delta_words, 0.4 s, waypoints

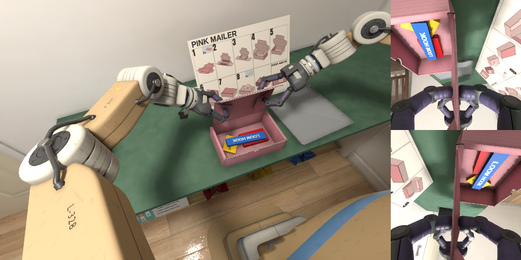R 186 453 423, -76 63 -15, 28 11 -95, 4, tips 0 -10 128, 0 10 129. L 68 452 389, 72 63 27, -27 -10 96, 3, tips 0 9 129, 0 -11 130. Base. Camera 610, -6 83 56, 100 7 0

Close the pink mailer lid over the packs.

R right 8 down 7 near 26 tipaway 15 ccw 1 tipleft 9 close 4t500515490i500478485 L right 8 down 8 near 25 tipaway 17 cw 1 close 3t500484488i500524484 B500500500
